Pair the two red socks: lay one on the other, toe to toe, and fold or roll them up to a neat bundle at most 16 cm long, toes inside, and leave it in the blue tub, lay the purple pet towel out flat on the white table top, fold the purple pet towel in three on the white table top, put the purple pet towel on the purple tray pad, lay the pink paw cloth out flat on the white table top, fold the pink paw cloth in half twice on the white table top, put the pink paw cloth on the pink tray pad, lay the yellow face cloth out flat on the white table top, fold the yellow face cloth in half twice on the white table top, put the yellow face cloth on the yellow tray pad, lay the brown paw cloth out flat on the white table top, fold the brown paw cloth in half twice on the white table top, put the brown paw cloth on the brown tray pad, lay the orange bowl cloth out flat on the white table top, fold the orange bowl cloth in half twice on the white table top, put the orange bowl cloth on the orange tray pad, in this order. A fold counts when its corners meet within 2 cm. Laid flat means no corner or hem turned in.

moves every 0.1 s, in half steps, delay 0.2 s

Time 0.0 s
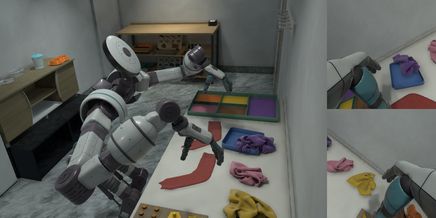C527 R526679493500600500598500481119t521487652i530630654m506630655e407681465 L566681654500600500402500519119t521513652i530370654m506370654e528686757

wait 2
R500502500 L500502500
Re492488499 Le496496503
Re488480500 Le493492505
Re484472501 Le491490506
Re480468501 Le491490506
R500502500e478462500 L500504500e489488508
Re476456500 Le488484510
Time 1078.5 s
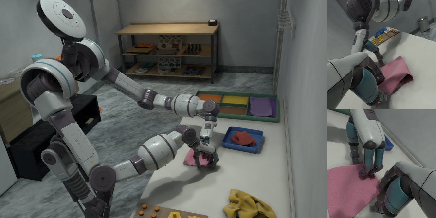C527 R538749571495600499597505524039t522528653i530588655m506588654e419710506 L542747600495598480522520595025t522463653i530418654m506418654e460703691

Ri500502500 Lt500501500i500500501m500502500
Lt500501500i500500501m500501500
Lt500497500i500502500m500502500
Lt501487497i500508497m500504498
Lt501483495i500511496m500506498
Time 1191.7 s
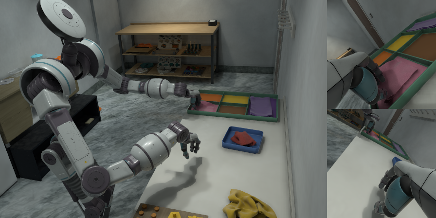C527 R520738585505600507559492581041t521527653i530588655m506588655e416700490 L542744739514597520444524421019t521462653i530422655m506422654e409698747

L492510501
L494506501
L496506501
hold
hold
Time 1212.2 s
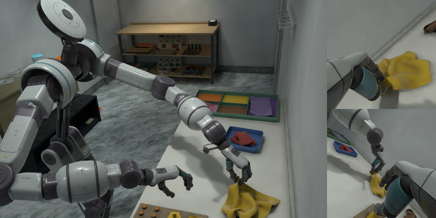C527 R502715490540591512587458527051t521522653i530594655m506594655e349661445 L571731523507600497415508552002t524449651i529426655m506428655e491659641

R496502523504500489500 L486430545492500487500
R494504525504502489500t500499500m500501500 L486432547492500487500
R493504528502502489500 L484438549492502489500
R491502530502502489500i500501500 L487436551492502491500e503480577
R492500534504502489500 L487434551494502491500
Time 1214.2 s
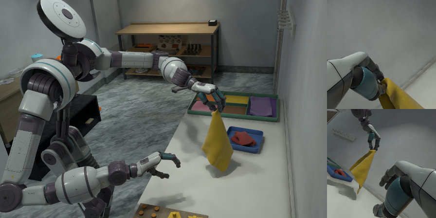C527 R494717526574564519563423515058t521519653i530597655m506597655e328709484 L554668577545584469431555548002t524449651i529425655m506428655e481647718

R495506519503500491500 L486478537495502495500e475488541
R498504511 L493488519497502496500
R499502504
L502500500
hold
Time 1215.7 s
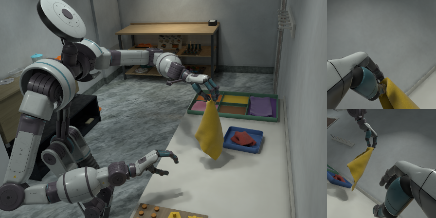C527 R493718533579558520556418514060t521518653i530598655m506599654e325713490 L550660588550579464437562547002t524448651i529425655m506428655e473645731

hold
hold
hold
hold
hold
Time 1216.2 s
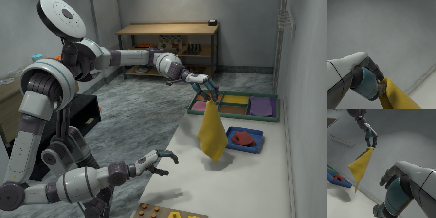C527 R493718533579558520556418514060t521518653i530598655m506599654e325713490 L550660588550579464437562547002t524448651i529425655m506428655e473645731

hold
hold
hold
hold
hold
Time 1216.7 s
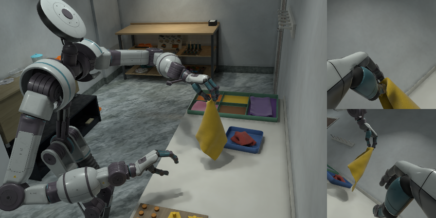C527 R493718533579558520556418514060t521518653i530598655m506599654e325713490 L550660588550579464437562547002t524448651i529425655m506428655e473645731

hold
hold
hold
hold
hold
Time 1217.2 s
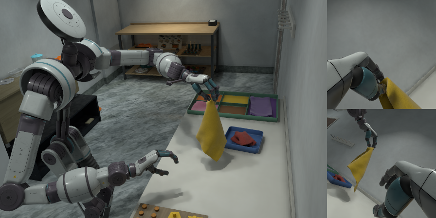C527 R493718533579558520556418514060t521518653i530598655m506599654e325713490 L550660588550579464437562547002t524448651i529425655m506428655e473645731

hold
hold
hold
hold
hold
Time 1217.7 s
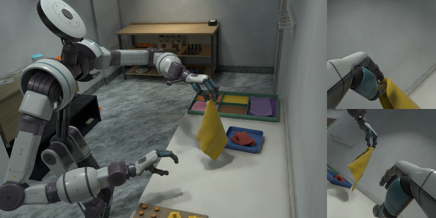C527 R493718533579558520556418514060t521518653i530598655m506599654e325713490 L550660588550579464437562547002t524448651i529425655m506428655e473645731

hold
hold
hold
hold
hold
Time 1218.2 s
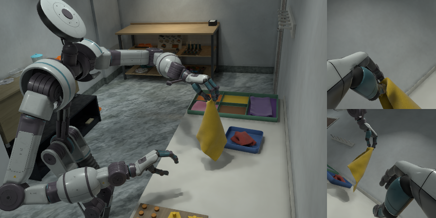C527 R493718533579558520556418514060t521518653i530598655m506599654e325713490 L550660588550579464437562547002t524448651i529425655m506428655e473645731

hold
hold
hold
hold
hold
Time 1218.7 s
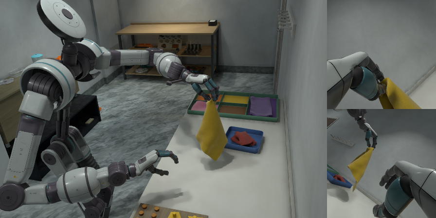C527 R493718533579558520556418514060t521518653i530598655m506599654e325713490 L550660588550579464437562547002t524448651i529425655m506428655e473645731

hold
R502500500504502501500 L500500498500496500500
R504498501510502500500m500499500 L499500496500492500500
R508496501516504501500 L499500492500486500500
R510494500521506502500t500501500i500499500 L498500490500484502500
R513494504525508504500m500499500 L498500488500482502500
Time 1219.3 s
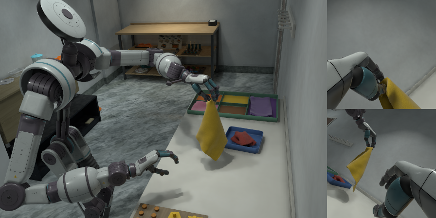C527 R493718533579557522556418509060t521518653i530598655m506598654e326715493 L550660588551579465435561544002t524448651i529425655m506428655e475646729

R513494504527508503500m500499500 L498498488500480502500
R513494504527508503500t500504500i500498500m500499500 L498500488502478502500
R515496503527508503500t500501500m500499500 L500500488502478500500
R515496505527510503500t500503500i500497500m500499500 L500500486502480500500
R515496505527510503500t500499500i500499500m500499500 L500500488500480502500e523504457
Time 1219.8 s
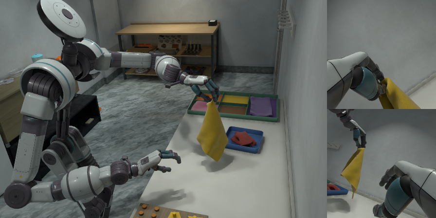C527 R497716534579554530559420486056t521520653i530596655m506597654e328724508 L550661586554580475427560533002t523448651i529425655m506428655e479650720

R514494508527508503500t500499500m500499500 L498498488500478502500
R514494508527508503500t499500500m500499500 L498498488502478502500
R516494507527508503500t500501500m500499500 L497498484502480502500
R516496507527510503500i500499500m500499500 L500500486502480502500
R516496507527510503500t500503500i500497500 L500500488502478502500
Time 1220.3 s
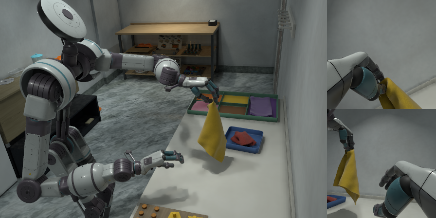C527 R501714536580548536560429463055t521520653i530595655m506596654e332733528 L550660583557581485421558519002t522448651i529425655m506427655e485652709

R516496509527508503500t500501500i500499500m500499500 L500500488502478502500
R516494509527508503500m500499500 L500498486500480502500e518498450
R516496509527508503500t500501500m500498500 L500500486500480502500
R516496511527510503500m500499500 L500498488500480500500
R516498511525508504500i500499500e528506576 L500500488502482502500
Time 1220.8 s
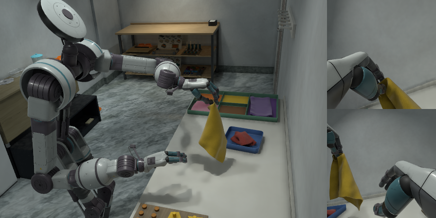C527 R505713538581540542558443442051t521522653i530593655m506594654e338738551 L550660580557582496418557504002t522448651i529425655m506427655e489653696

R512498508516506501500e511502516 L501500492502488500500
R504498501e493498461
Re485496440 L498500498500498500500
Re487494437
Re489494439 L498500500
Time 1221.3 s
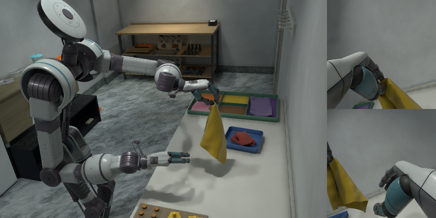C527 R508712540583535543556453431050t521523653i530593655m506593654e341738556 L550661578556583503418556496002t521448651i529425655m506427655e491654689

Re490494441
Re492492443
Re494490444
Re494490444
Re497488446
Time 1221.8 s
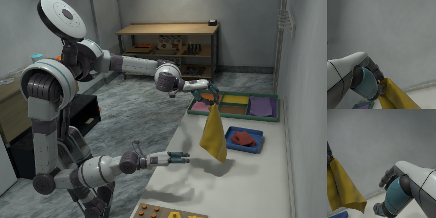C527 R508712540583535543556453431050t521523653i530593655m506593654e338736538 L550660578556583503417556495002t521448651i529425655m506427655e491653689

Rm500499500e497488448
R505498503508502501500 L502498498500494500500
R512498510519504503500i500499500 L501502492500486502500
R519496513525506504500t500501500 L500500488500482502500
R519496513527508503500e524514557 L502498487500480502500
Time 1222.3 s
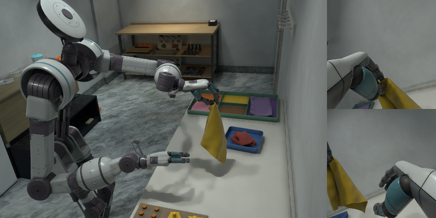C527 R508712541583534544555456429049t521523653i530593655m506593654e339735533 L550660578556583504417556493002t521448651i529425655m506427655e492654686

R519498515527508505500 L502500487500480502500t504476490
R519498517527508503500i500499500 L500500488500480502500
R519496517527508503500t500502500i500498500 L500498488500480500500e508494454
R517498517525508504500t500501500i500499500 L500500486500482502500e518452462
R517496513521508504500t500501500i500499500 L496500478500486502500e528388473
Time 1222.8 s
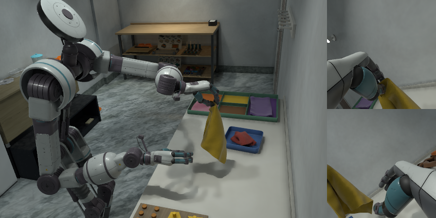C527 R514711545585525546551477417048t521524653i530591655m506592654e345738548 L550660575553584513419554479002t521448651i529426655m506427655e494654674

R512498512519506503500t500501500m500498500 L493496473500492502500i500523491m501513494e528342475
R510500508514504502500 L495498485500492502500e520328476
R508502509513504502500 L503500508498486502500e508344478
R510498508513504502500e513502528 L506496513498486502500e500396480
R510496508513504502500e513500518 L503494506499490504500e499450482
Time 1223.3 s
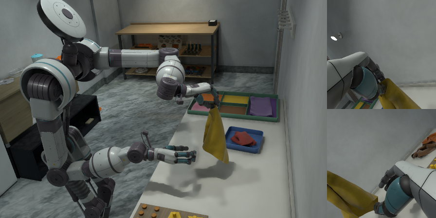C527 R517710548587520545547494412045t522525653i530590655m506591654e350739561 L549661571551584519422554470002t521449651i531426655m506427656e499618667

R505500505
R502500502 L500498498500498502500
hold
hold
hold
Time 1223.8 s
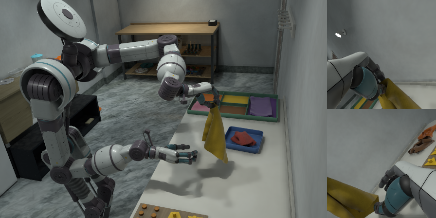C527 R519710549588518545545500411045t522525653i530590655m506590654e352739564 L550660573548585522423553465002t521449651i532427655m506426656e499612664

hold
hold
hold
hold
hold
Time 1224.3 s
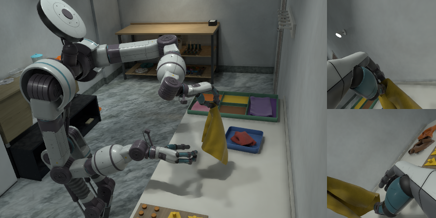C527 R519710549588518545545500411045t522525653i530590655m506590654e352739564 L550660573548585522423553465002t521449651i532427655m506426656e499612664

hold
hold
hold
hold
hold
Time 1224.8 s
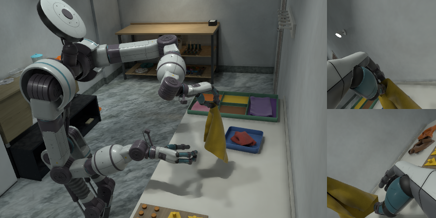C527 R519710549588518545545500411045t522525653i530590655m506590654e352739564 L550660573548585522423553465002t521449651i532427655m506426656e499612664

hold
hold
hold
hold
hold
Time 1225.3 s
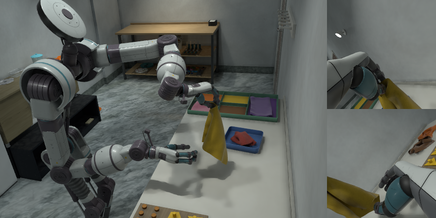C527 R519710549588518545545500411045t522525653i530590655m506590654e352739564 L550660573548585522423553465002t521449651i532427655m506426656e499612664

hold
hold
hold
hold
hold
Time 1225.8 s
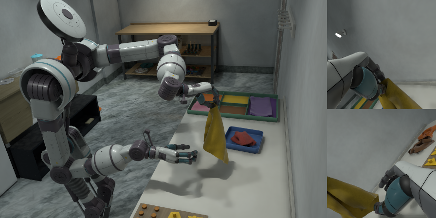C527 R519710549588518545545500411045t522525653i530590655m506590654e352739564 L550660573548585522423553465002t521449651i532427655m506426656e499612664

hold
hold
hold
hold
hold
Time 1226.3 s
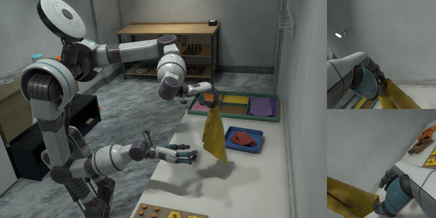C527 R519710549588518545545500411045t522525653i530590655m506590654e352739564 L550660573548585522423553465002t521449651i532427655m506426656e499612664

hold
hold
hold
hold
hold
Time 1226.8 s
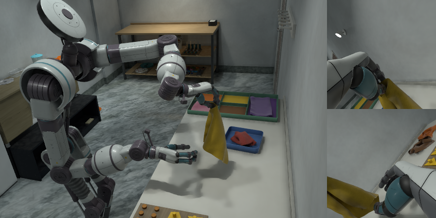C527 R519710549588518545545500411045t522525653i530590655m506590654e352739564 L550660573548585522423553465002t521449651i532427655m506426656e499612664

hold
hold
hold
hold
hold
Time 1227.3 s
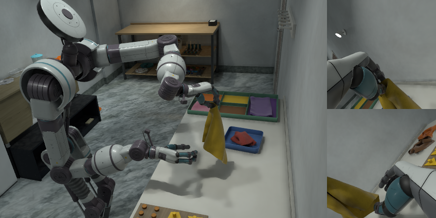C527 R519710549588518545545500411045t522525653i530590655m506590654e352739564 L550660573548585522423553465002t521449651i532427655m506426656e499612664

hold
hold
hold
hold
hold
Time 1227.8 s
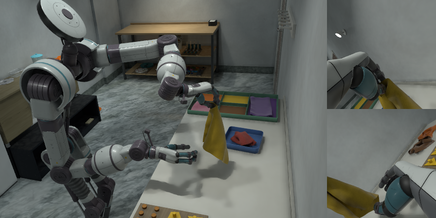C527 R519710549588518545545500411045t522525653i530590655m506590654e352739564 L550660573548585522423553465002t521449651i532427655m506426656e499612664

hold
hold
hold
hold
hold
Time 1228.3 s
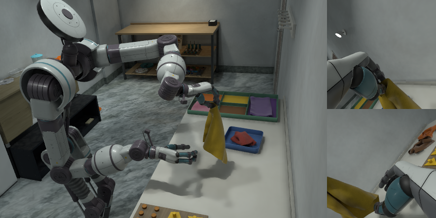C527 R519710549588518545545500411045t522525653i530590655m506590654e352739564 L550660573548585522423553465002t521449651i532427655m506426656e499612664

hold
hold
hold
hold
hold
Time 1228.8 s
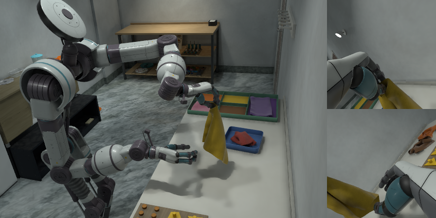C527 R519710549588518545545500411045t522525653i530590655m506590654e352739564 L550660573548585522423553465002t521449651i532427655m506426656e499612664

Re498500490
Re496502466
Re497500446
Re495500436
Re498498433
Re498496431
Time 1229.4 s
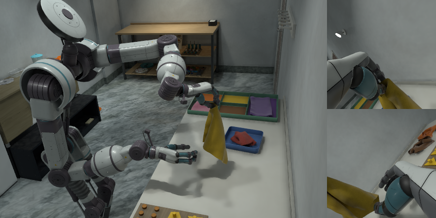C527 R519710549588517544545500411045t522525653i530590655m506590654e351739554 L550660573548585522423553465002t521449651i532427655m506426656e499612664

Re500492429 L500500500
Re503490426
Re505488426
R500500502i500499500e507490434
R502492510500500500500t500501500m500499500
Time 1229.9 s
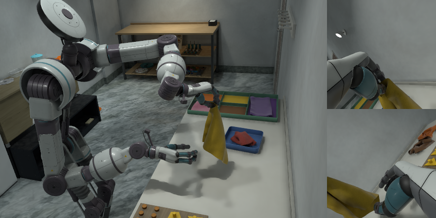C527 R519710549588518544545500411045t522525653i530590655m506590654e351737537 L549661573548585522423553465002t521449651i532427655m506426656e499612664

R502488522500502500500t500502500i500498500m500498500e511502504
R504480534500504500500t500503500i500498500m500499500e517504515
R506480544500506500500t500509499i500494499m500497500e522502512
R509488549500506500500t500502500i500498500e526502512
R513496553500504500500t500506499i500496499e530502507
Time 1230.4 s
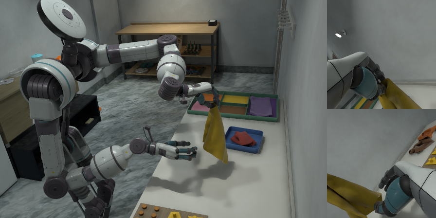C527 R519706556589517542542500409039t522529653i530587655m506589654e355737535 L549660573548585522423553465002t521449651i532427655m506426656e499612664

R519502549t501512497i500491498m500495499e536500496
R522502543t499500500i500499500m500497500e538498487
R520506533t500501500i500500501m500499500e532496486
R515508526t499493502i500505502m500500501e525496490
R508504513500500500500
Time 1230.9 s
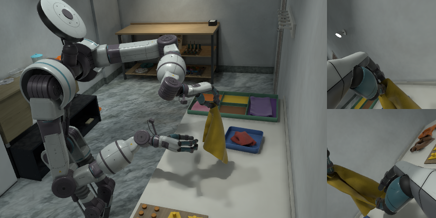C527 R524706567590517540541500409028t522535652i530582654m506584654e363737535 L550660573548585522423553465002t521449651i532427655m506426656e499612664

Ri500501500
R500500500t500499500 L500500500
hold
hold
hold
hold
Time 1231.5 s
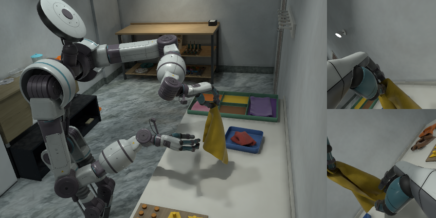C527 R525707569590517540540500409032t521532653i530584655m506584655e365737535 L550660573548585522423553465002t521449651i532427655m506426656e499612664

hold
hold
R505500503500502500500e509498494
R511502506500504500500e519498495
R518504509500506500500e525500504
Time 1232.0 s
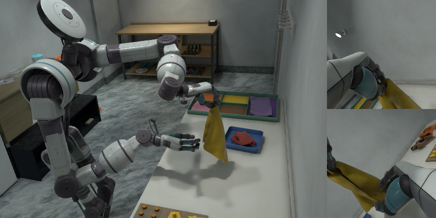C527 R525707569590517540540500409032t521532653i530584655m506584655e365737535 L550660573548585522423553465002t521449651i532427655m506426656e499612664

R520506513500508500500e530500511
R525502514500510500500t500501500i500499500m500499500e539496503
R526504512500510500500e543492492
R528504509
R526508508
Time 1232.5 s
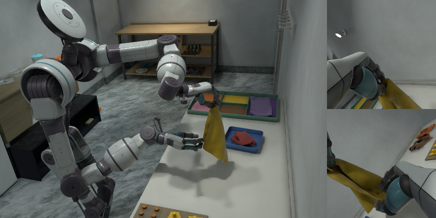C527 R531708572593517533533500406031t521532653i530583655m506583655e374736534 L550660573548585522423553465002t521449651i532427655m506426656e499612664

R526504508e525498506
R524504508
R521502506
R515504503
hold
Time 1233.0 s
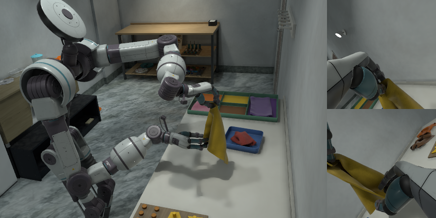C527 R538709574593517532533500405030t521533653i530583655m506583655e380736536 L550660573548585522423553465002t521449651i532427655m506426656e499612664

hold
Rt500501500i500498500m500498500
Rt500504500i500495500m500495500
hold
Rt500501500i500499500m500499500
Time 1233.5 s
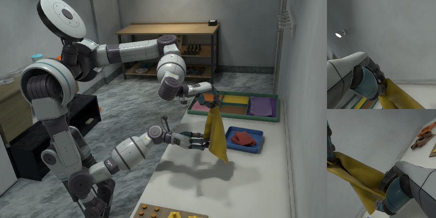C527 R539709574593517532533500405027t521534653i530581655m506581655e381736537 L550660573548585522423553465002t521449651i532427655m506426656e499612664

Rt501507499i500495499m500498499
Rt500501500i500499500m500499500
Rt500502500i500498500
Rt501510497i500493498m500495499
Rt500501500i500498500m500497500
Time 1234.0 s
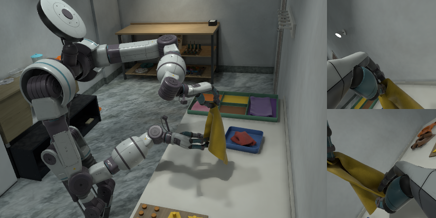C527 R539709574593517532533500405019t522538653i530577654m506578655e381736537 L550660573548585522423553465002t521449651i532427655m506426656e499612664

Rt499502501i500498501m500496500
Ri500499502m500497501
Rt499502501i500496500m500495500
Rt500505500i500493500m500495500
Rt500506500i500493500m500495500
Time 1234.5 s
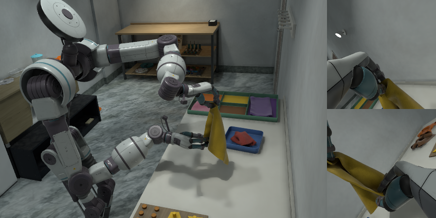C527 R539709574593517532533500405011t521542653i530573655m506573655e381736537 L550660573548585522423553465002t521449651i532427655m506426656e499612664

Rt500505500i500494500m500495500
Rt500505500i500493499m500495500
Rt500507500i500493499m500494500
Rt500506499i500494499m500494500
Rt502517494i499487495m500495497
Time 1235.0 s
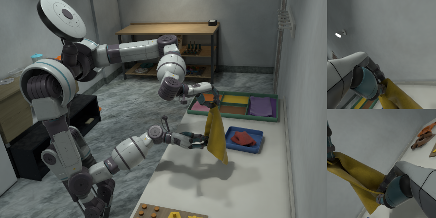C527 R539709574593517532533500405000t521546655i530566656m506564655e381736537 L550660573548585522423553465002t521449651i532427655m506426656e499612664

Rt503530489i498479492m501491495
Rt505538484i498474489m501489494
hold
Rt506536484
Rm501490494
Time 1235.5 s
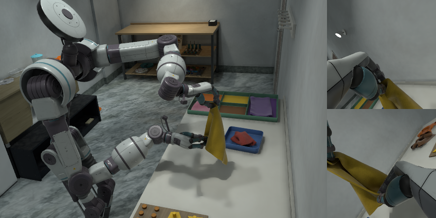C527 R539709574593517532533500405000t521547654i529562655m506562655e381736537 L550660573548585522423553465002t521449651i532427655m506426656e499612664

hold
hold
hold
hold
hold
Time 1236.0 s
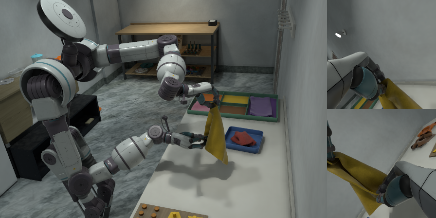C527 R539709574593517532533500405000t521547654i530562655m505561654e381736537 L550660573548585522423553465002t521449651i532427655m506426656e499612664

hold
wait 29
R499496492496498501500 L501502508500504500500
R497492484490494502500 L503504520500508500500
R497488474484488501500 L506506532500514502500
R497486470480484501500e499478415 L505506538500518502500e493490566
